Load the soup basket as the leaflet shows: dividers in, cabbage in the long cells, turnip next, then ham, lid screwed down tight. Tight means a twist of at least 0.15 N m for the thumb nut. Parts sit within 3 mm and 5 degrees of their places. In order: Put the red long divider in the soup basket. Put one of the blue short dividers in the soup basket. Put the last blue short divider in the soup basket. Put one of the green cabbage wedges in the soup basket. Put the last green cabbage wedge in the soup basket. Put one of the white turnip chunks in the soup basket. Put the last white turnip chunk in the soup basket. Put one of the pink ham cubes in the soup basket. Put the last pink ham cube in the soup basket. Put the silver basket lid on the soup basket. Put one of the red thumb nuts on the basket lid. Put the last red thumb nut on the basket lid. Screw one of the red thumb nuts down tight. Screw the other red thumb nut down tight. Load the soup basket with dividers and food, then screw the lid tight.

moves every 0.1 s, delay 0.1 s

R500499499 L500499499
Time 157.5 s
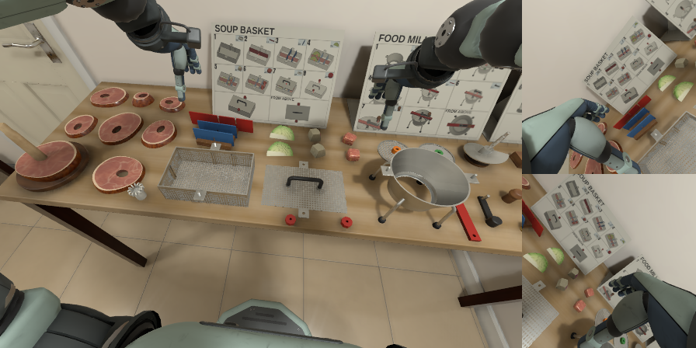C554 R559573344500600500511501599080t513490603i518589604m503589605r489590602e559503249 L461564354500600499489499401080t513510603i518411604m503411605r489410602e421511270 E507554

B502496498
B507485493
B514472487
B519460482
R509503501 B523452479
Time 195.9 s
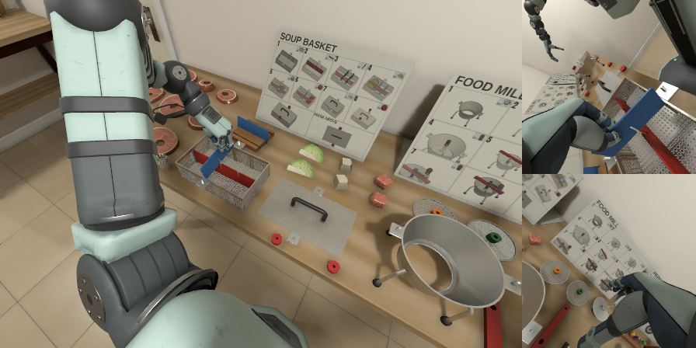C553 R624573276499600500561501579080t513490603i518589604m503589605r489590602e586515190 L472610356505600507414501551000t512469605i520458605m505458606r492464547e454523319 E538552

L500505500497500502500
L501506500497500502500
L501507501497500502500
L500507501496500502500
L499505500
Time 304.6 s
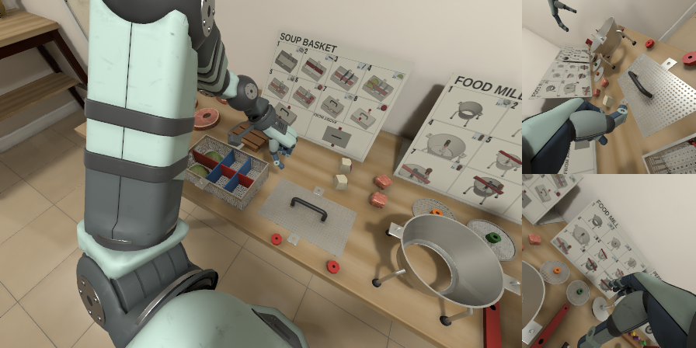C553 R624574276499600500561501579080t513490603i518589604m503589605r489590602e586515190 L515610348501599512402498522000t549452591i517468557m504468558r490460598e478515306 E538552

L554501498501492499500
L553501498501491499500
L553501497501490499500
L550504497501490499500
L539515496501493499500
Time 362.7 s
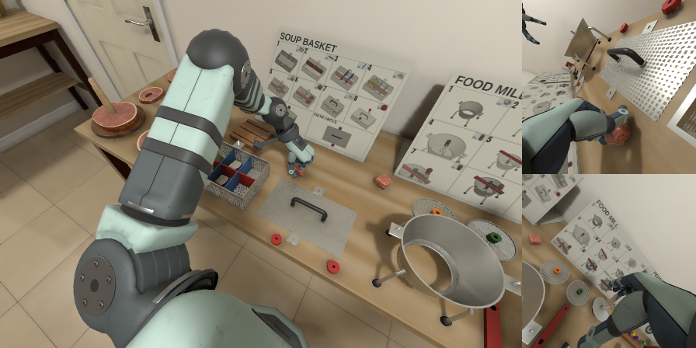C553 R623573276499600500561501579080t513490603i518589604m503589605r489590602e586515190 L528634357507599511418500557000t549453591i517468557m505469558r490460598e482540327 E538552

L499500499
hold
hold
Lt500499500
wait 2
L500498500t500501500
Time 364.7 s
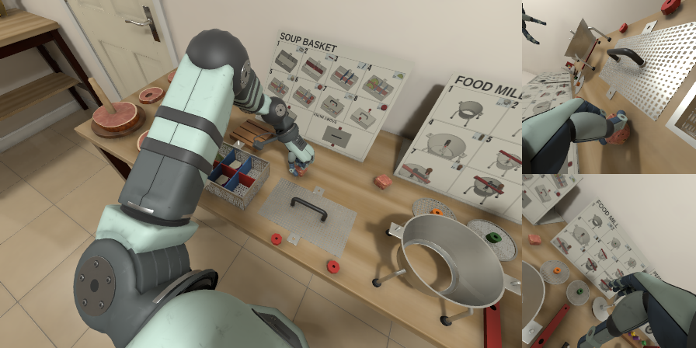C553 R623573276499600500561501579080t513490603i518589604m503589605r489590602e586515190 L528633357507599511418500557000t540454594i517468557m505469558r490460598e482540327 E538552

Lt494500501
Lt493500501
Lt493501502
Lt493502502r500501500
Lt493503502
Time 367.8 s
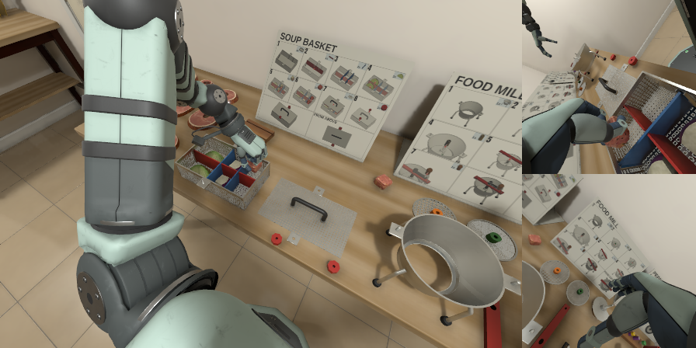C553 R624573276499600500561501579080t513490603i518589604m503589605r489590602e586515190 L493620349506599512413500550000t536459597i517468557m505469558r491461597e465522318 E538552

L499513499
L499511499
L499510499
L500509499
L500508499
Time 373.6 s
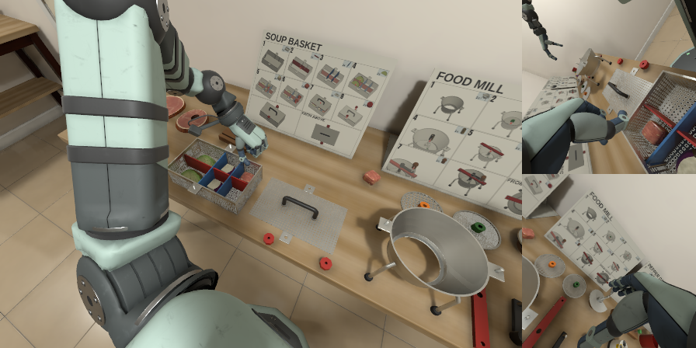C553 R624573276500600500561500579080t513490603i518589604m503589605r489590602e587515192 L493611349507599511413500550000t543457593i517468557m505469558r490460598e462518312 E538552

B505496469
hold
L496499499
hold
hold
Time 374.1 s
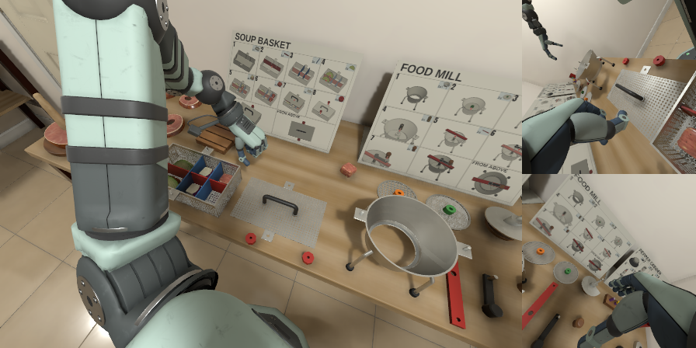C553 R623573276499600500561501579080t513490603i518589604m503589605r489590602e586515190 L493611349506599512413500550000t543457593i517468557m505469558r490460598e463517313 E538552

hold
hold
hold
hold
hold
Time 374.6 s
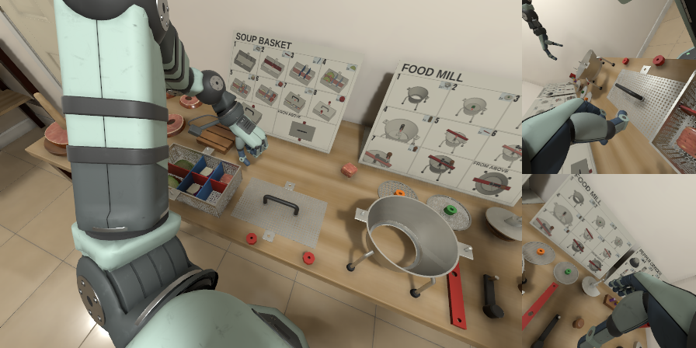C553 R624573276499600500561501579080t513490603i518589604m503589605r489590602e586515190 L493611349506599511413500550000t543457593i517468557m505469558r490460598e463518313 E538552

hold
L516500501500502500500
L534500503500504500500
L547500504500506500500
L553501504500507500500
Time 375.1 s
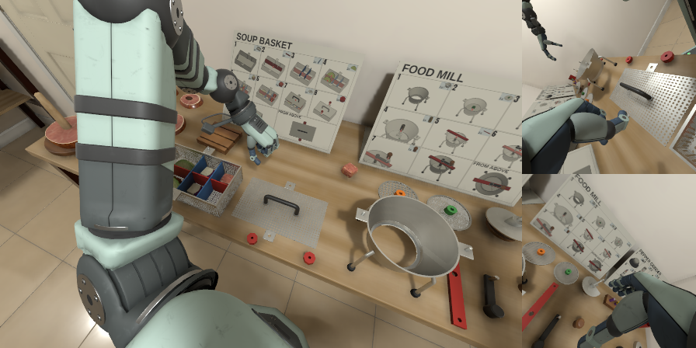C553 R624573276499600500561501579080t513490603i518589604m503589605r489590602e586515190 L503611350507599511415500553000t543457593i517468557m505469558r490460598e467519314 E538552

L555501503500507500500
L554500503500507500500
L554500504501507500500
L553500505501507499500
L554500505500507499500
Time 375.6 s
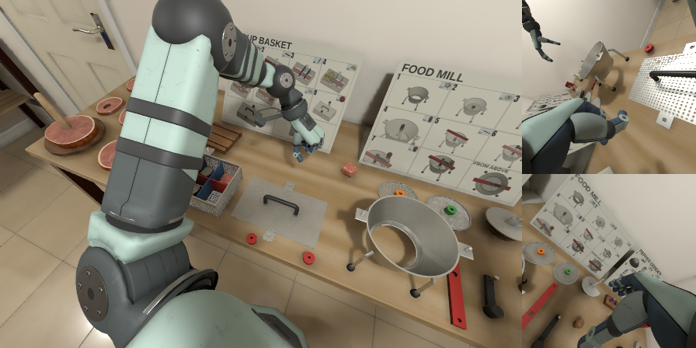C553 R624573276499600500561501579080t513490603i518589604m503589605r489590602e586515190 L532612353507599510423499564000t543457593i517468557m505469558r490460598e479527319 E538552

L554500504500507500500
L554500504500507500500
L552502504500507499500
L543513505501506499500
L531524505501504499500
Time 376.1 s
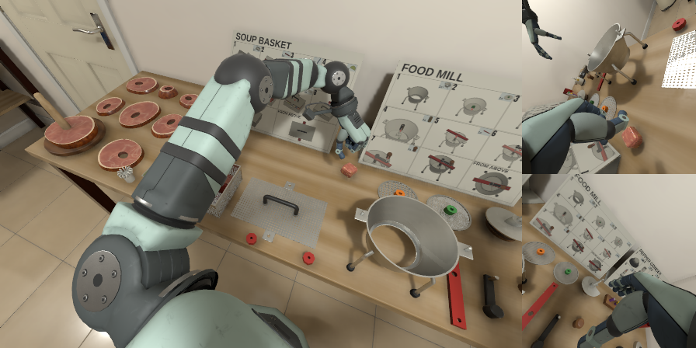C553 R623573276499600500561501579080t513490603i518589604m503589605r489590602e586515190 L561613355508599508433500574000t543457593i517468557m505469558r490460598e490548327 E538552

L516529504
L504527503
L499517501
hold
hold
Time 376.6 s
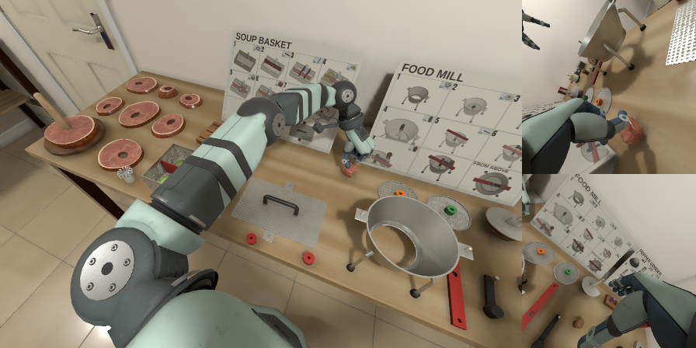C553 R623573275499600500561501579080t513490603i518589604m503589605r489590602e586515190 L567625357509599509434500575000t543457593i517468557m505469558r490460598e497567329 E538552

hold
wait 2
L497499498
hold
hold
L498499499
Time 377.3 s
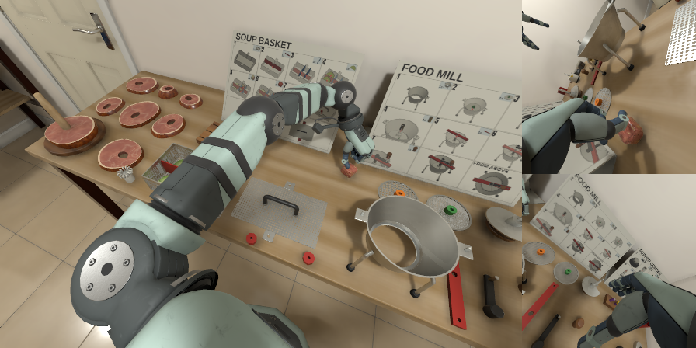C553 R623573276499600500561501579080t513490603i518589604m503589605r489590602e586515190 L567625357509599509434499575000t543457593i517468557m505469558r490460598e497566329 E538552

hold
Lt500495499
Lt506494496
Lt506495497
Lt505498498
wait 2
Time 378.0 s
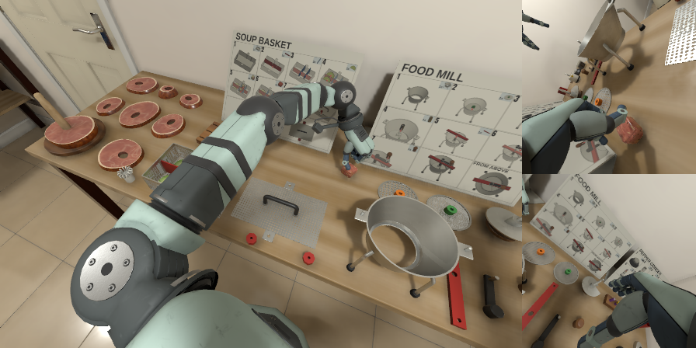C553 R623573276499600500561501579080t513490603i518589604m503589605r489590602e586515190 L567625357509599509434499575000t549452590i517468557m505469558r490460598e497566329 E538552

Lt500500501
hold
hold
Lt500501500
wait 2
L498508499500498500500t500502500
L497516499500497500500t500501500
L497517499
L498513498
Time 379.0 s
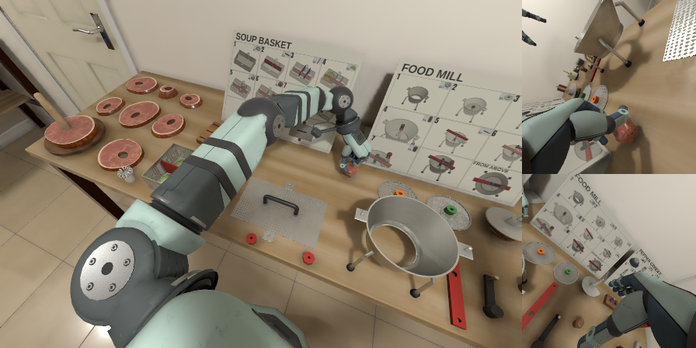C553 R623573276499600500561501579080t513490603i518589604m503589605r489590602e586515190 L567630357509599509432499574000t549453591i517468557m505469558r490460598e497567329 E538552

L497509497
L495505497
hold
L497499498
hold
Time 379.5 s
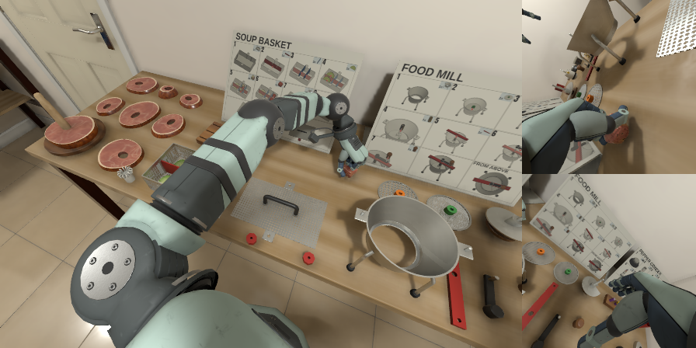C553 R623573276499600500561501579080t513490603i518589604m503589605r489590602e586515190 L566633357509599509432499574000t549454591i517468557m505469558r490460598e497568329 E538552

hold
hold
hold
L499500498
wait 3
Lt493501503
hold
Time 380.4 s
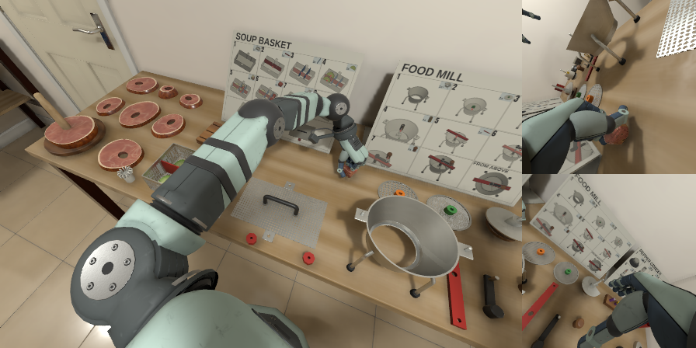C553 R623573276499600500561501579080t513490603i518589604m503589605r489590602e585515190 L566633357509599509432499574000t549454591i517468557m505469558r490460598e497568329 E538552

Lt494501502
Lt494500502
Lt494500502
Lt494500501
Lt494500501
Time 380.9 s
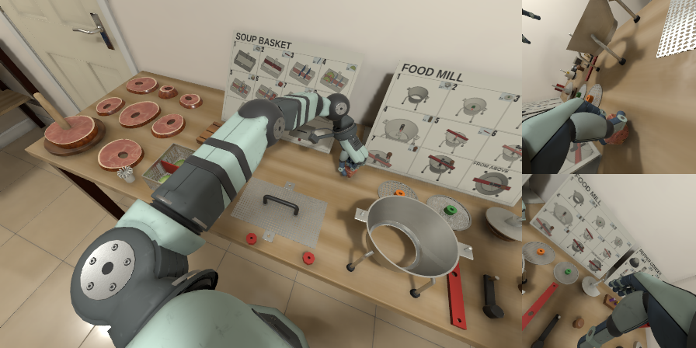C553 R623573276499600500561501579080t513490603i518589604m503589605r489590602e585515190 L566633357509599509432499574000t539455595i517468557m505469558r490460598e497568329 E538552

Lt493500501
Lt493501501
Lt493502502
Lr500500499
Lt493501501
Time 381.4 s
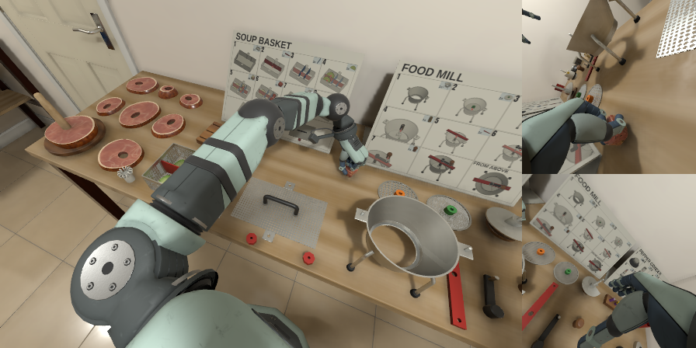C553 R623573276499600500561501579080t513490603i518589604m503589605r489590602e586515190 L566633357509599509432499574000t534456596i517468557m505469558r490459598e497568329 E538552

L498497499t493501501r500501499
L499484499
L499469498
L497459496
L493456494
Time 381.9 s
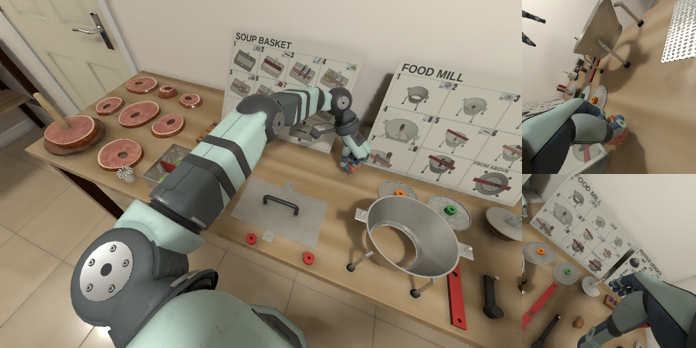C553 R623573276499600500561501579080t513490603i518589604m503589605r489590602e585515190 L566627357509599509432499574000t533457596i517468557m505469558r490459598e496564329 E538552

L479462491500498500500
L464473489500495500500
L453485487500494500500
L447494486499494500500
L445499485499494500500
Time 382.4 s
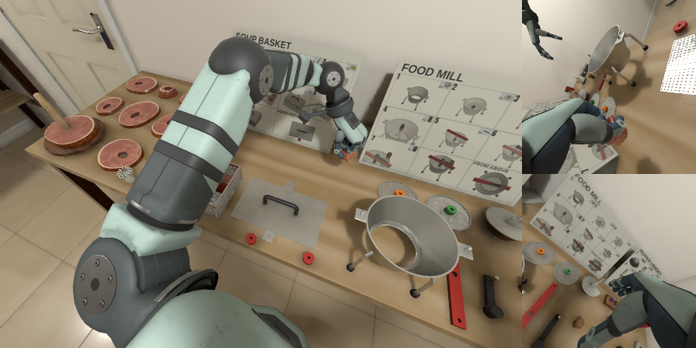C553 R623573276499600500561501579080t513490603i518589604m503589605r489590602e586515190 L553611352509599510428499570000t533457596i517468557m505469558r490459598e489538323 E538552

L445500485500493500500
L446500485500494501500
L446499485499494501500
L447499485499494501500
L447499484500494500500
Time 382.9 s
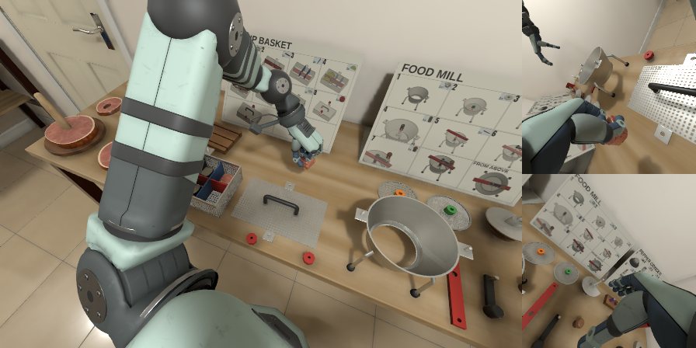C553 R623573276499600500561501579080t513490603i518589604m503589605r489590602e586515190 L524610345507599511420499560000t533457596i517468557m505469558r490459598e480521312 E538552

L447499485500494500500
L448499486499493501500
L447499487499494501500
L445499487500494501500
L445499487500494501500
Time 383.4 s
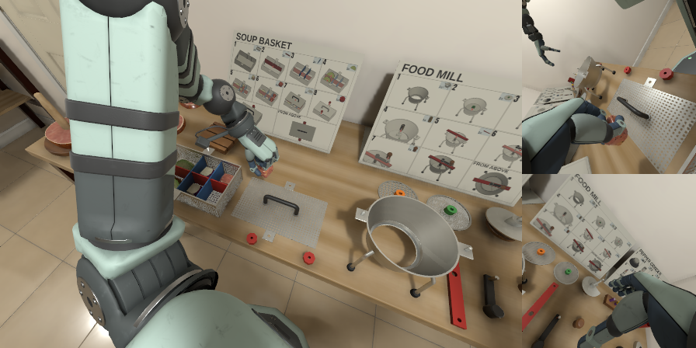C553 R624573276499600500561501579080t513490603i518589604m503589605r489590602e586515190 L496610338506599511413500550000t533457596i517468557m505469558r490459598e470513306 E538552

L447500486499494500500e482496496
L453501487499494500500e490500501
L460504489500494501500e497503506
L471509492500496501500e502508514
L481513495e501511516
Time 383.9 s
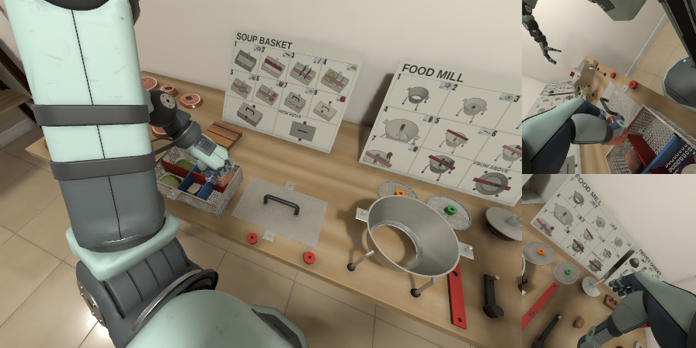C553 R624573276499600500561501579080t513490603i518589604m503589605r489590602e586515191 L470611331505599512408500540000t533457596i517468557m505469558r490459598e462512305 E538552

L490510497
hold
L498500499
hold
hold
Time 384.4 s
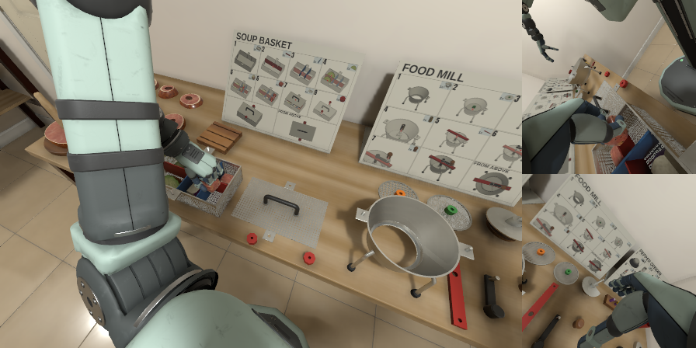C553 R624573276499600500561501579080t513490603i518589604m503589605r489590602e586515190 L465614330505599512408500539000t533457596i517468557m505469558r490459598e462514309 E538552

hold
L500499499
hold
L501503498t497500501r500501499
L502508496
L502514496
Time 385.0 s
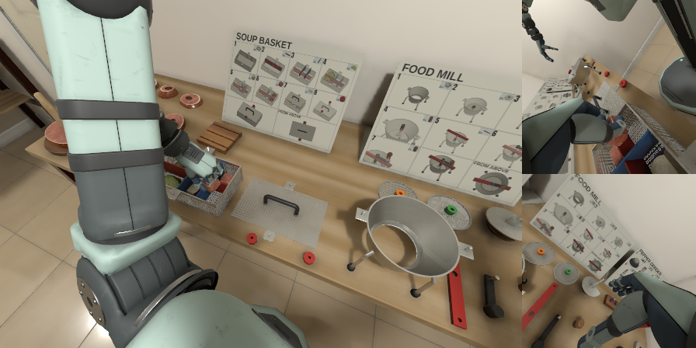C553 R624573276499600500561501579080t513490603i518589604m503589605r489590602e586515191 L465615330504599512408499539000t534457596i517468557m505469558r490459598e462515309 E538552

L501517498t497500500
L500518499
L499517499t498500500
L499514499
L500511499
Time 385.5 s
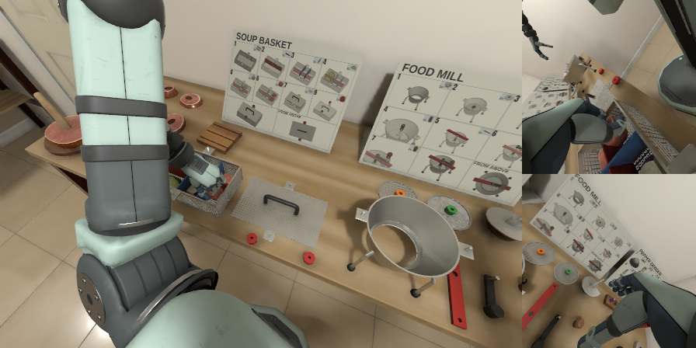C553 R624573276499600500561501579080t513490603i518589604m503589605r489590602e586515190 L466624329504599512408500539000t534457596i517468557m505469558r489459598e461520316 E538552

L500509499
L500508499
L499508499
L499508499
L500507499
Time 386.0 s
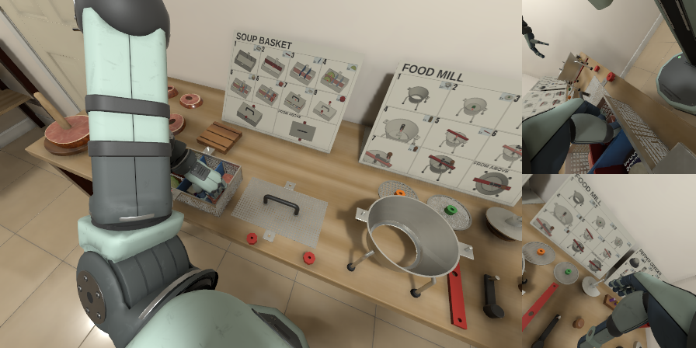C553 R624573276499600500561501579080t513490603i518589604m503589605r489590602e586515190 L466629329504599512408500539000t534457596i517468557m505469558r489459598e460524320 E538552

Lt498501501
hold
Lt499500500
L500502500500499500500
Lt498500500
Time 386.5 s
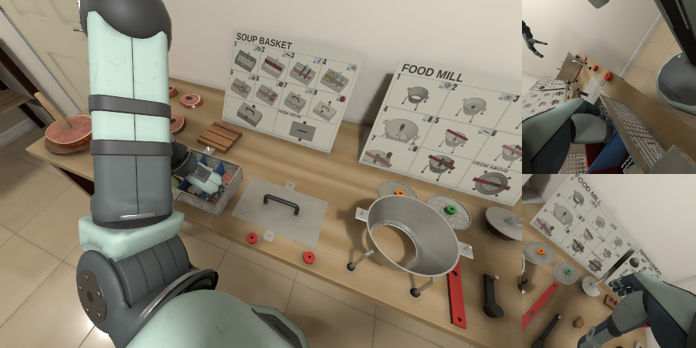C553 R624573276499600500561501579080t513490603i518589604m503589605r489590602e586515191 L466631329504599512408499539000t535457596i517468557m505469558r490460597e460525321 E538552

hold
hold
L499502500
L498502499
hold
hold
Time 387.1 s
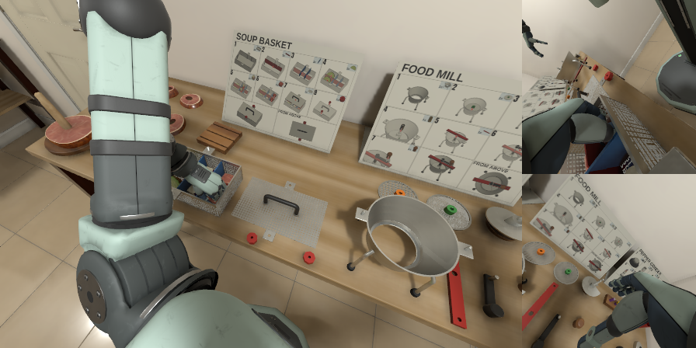C553 R624573276499600500561501579080t513490603i518589604m503589605r489590602e586515191 L466631329504599512407499538000t535456595i517468557m505469558r490460597e460525321 E538552

hold
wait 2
Lt501504502
Lt500501500
Lt500501500
Lt500501500
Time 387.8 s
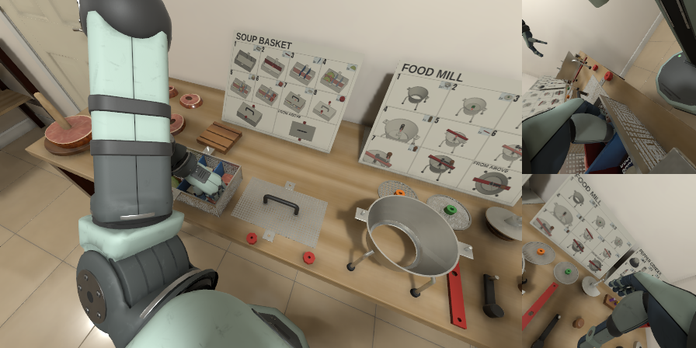C553 R624573276499600500561501579080t513490603i518589604m503589605r489590602e586515191 L466631329504599512407499538000t536457596i517468557m505469558r490460597e460524321 E538552

hold
hold
hold
hold
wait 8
Lt510502500
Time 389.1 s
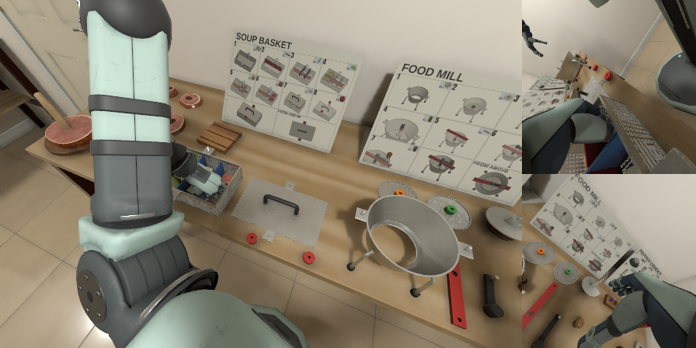C553 R624573276499600500561501579080t513490603i518589604m503589605r489590602e586515191 L466631329504599512407499538000t536456595i517468557m505469558r490460597e460524321 E538552

L499500500t509502500
L499495500t507501499
L499488499t505501497
L500479498t505504498
L501474497t504506499
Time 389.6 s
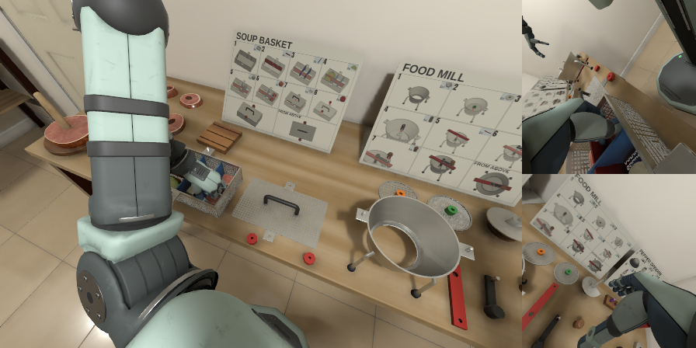C553 R624573276499600500561501579080t513490603i518589604m503589605r489590602e586515190 L466628329504599512407499538000t543458594i517468557m505469558r490460597e460523319 E538552

L501471498t502505499
L499506499t500501499
Lt496495499
Lt494492500
Lt495492500
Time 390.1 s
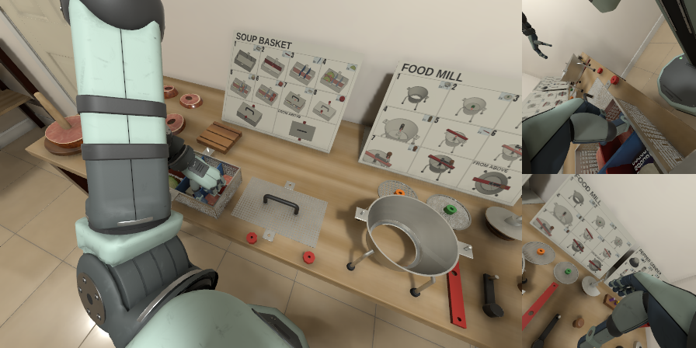C553 R624573276499600500561501579080t513490603i518589604m503589605r489590602e586515190 L466625329504599512407500538000t543459593i517468557m505469558r490460597e461520316 E538552

Lt499498502
L500495500t502502503
L502480501t503504503
L502467501
L501465499t500501501
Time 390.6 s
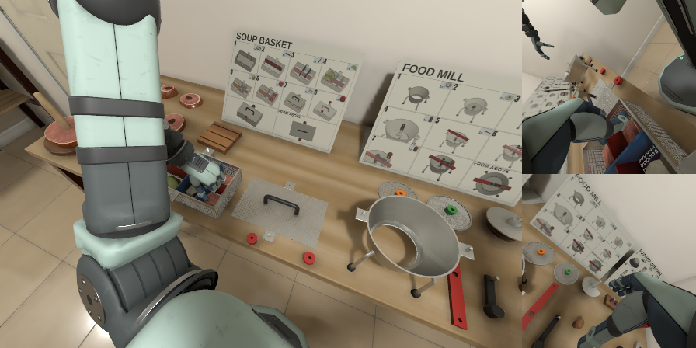C553 R624573276499600500561501579080t513490603i518589604m503589605r489590602e586515190 L466619329504599512407499538000t542458597i517468557m505469558r490460597e461518313 E538552

L499471498
L499484499
hold
L500500500500500501500
hold
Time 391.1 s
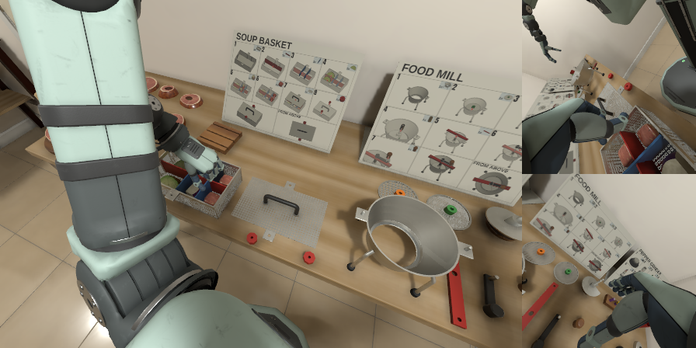C553 R624573276499600500561501579080t513490603i518589604m503589605r489590602e586515191 L466610329504599512407499538000t541458597i517468557m505469558r490460597e462511304 E538552

hold
hold
L499500499
hold
hold
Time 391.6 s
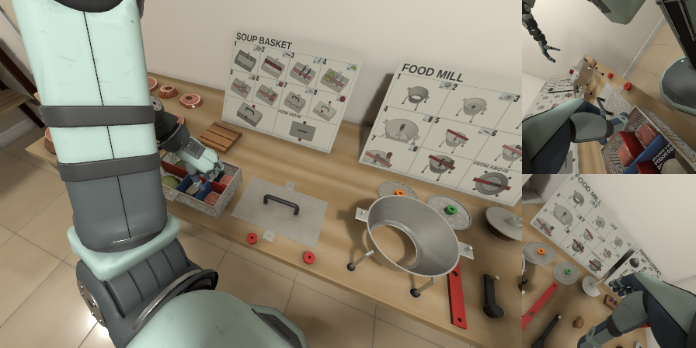C553 R624573276499600500561501579080t513490603i518589604m503589605r489590602e586515191 L466610329503599512407498538000t541458597i517468557m505469558r490460597e463511304 E538552

hold
L500500500
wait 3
Lt499502501i500502506
L500499499t494515507i500498528m500499501r501503497
Lt484534509i500475546m500497503r502510483
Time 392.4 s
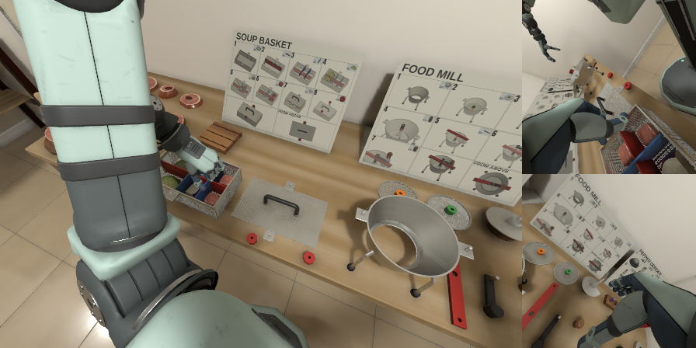C553 R624573276499600500561501579080t513490603i518589604m503589605r489590602e586515190 L466610330503599512407498538000t541459597i517469559m505469558r490460597e463511304 E538552

Lt477544505i497448538r502509469
Lt478537499i496448517m501497503r501501467
Li496466500m500497502r500498479
Lm500498502
Lr500499496
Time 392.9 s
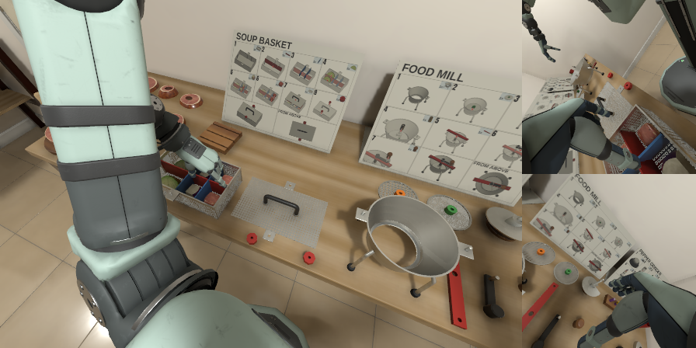C553 R624573276499600500561501579080t513490603i518589604m503589605r489590602e586515190 L467610330503599512407498538054t515507604i514415605m505465561r492467560e463511304 E538552

hold
hold
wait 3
L495499501502500505500
L489499503503499512500
L486499504504498517500
